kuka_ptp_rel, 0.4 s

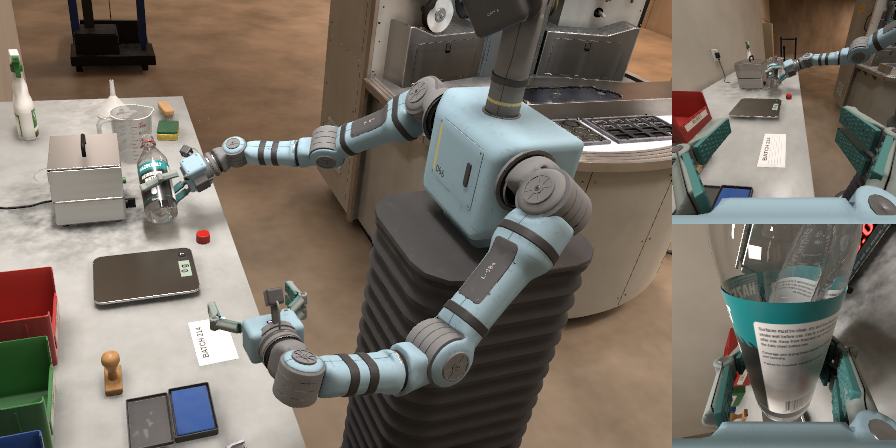R joints 36 37 39 -86 38 -7, 609 -480 101, 92 14 -37, -28 -43 -86, 70. L joints 39 14 65 92 -95 104, 493 89 211, 7 -98 -18, -100 -7 0, 120. Torso joints 431. Camera 676 873 870, -32 -79 -53, -94 32 9

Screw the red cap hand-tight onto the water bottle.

R: PTP_REL {A1 -7.23, A2 0.77, A3 18.06, A4 -13.95, A5 -3.01, A6 5.73}
R: GRIP(65.8)
